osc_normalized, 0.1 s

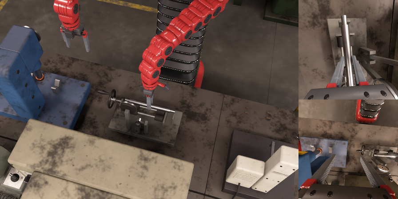R 644 -347 1217, 0 0 -100, 0 100 0, 80. L 707 2 977, 17 6 -98, 99 0 17, 23. Camera 1424 193 2312, -48 -13 -87, -28 96 1

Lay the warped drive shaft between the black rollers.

[0.000, 0.000, 0.000, 0.000, 0.000, 0.000, -1.00, 0.000, 0.000, 0.000, 0.000, 0.000, 0.000, 1.00]
